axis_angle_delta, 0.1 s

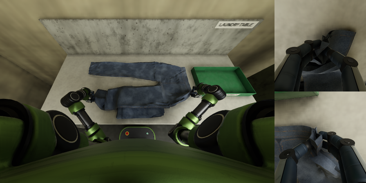R 439 -485 50, 10 0 -99, -99 -1 -10, 2, tips 0 -14 145, 12 5 146, -12 5 146. L 390 368 70, 12 0 -99, 98 -17 12, 0, tips 0 9 144, 12 -5 147, -12 -5 147. Base. Head 0 63. Camera 95 -1 775, 45 0 -89, 0 -100 0

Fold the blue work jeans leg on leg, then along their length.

right position: 0.5 0.0 1.0; rotation: 0.01 -0.98 -0.22 2.4; gripper: 0.0; thumb: 0.0 2.6 -1.3; index: 0.0 -1.9 -0.9; middle: 0.0 -1.9 -1.0
left position: 0.7 3.9 1.1; rotation: -0.11 -0.69 0.71 4.2; thumb: 0.0 -2.4 -1.4; index: 0.0 2.1 -1.1; middle: 0.0 2.1 -1.1
base: 0.0 0.0 0.0
